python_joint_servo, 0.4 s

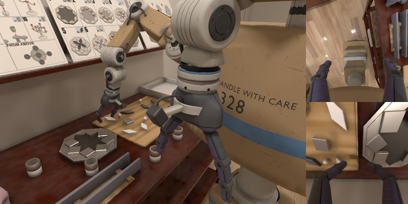R joints 30 115 -72 125 -46 -23 93, 142 -627 836, 6 -34 -94, 98 18 0, 50, tips 0 -33 146, 0 33 147. L joints 125 -14 -89 87 -84 32 -76, 284 -32 1032, 0 0 -100, 0 -100 0, 126, tips 0 75 146, 0 -74 147. Torso joints 468. Base. Camera 513 140 1276, -59 -70 -40, -77 64 1
right.servo_j([0.532, 2.005, -1.253, 2.174, -0.803, -0.396, 1.623])
right.gripper.move(0.050)
right.move_thumb(0.000, -0.033, 0.146)
right.move_index(0.000, 0.033, 0.147)
left.servo_j([2.175, -0.252, -1.548, 1.517, -1.465, 0.561, -1.334])
left.gripper.move(0.126)
left.move_thumb(0.000, 0.075, 0.146)
left.move_index(0.000, -0.074, 0.147)
torso.move(0.468)
base.move(0.000, 0.000, 0.000)

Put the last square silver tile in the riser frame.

right.servo_j([0.563, 2.119, -1.694, 2.280, -0.383, -0.607, 1.448])
left.servo_j([2.175, -0.254, -1.550, 1.515, -1.465, 0.561, -1.336])
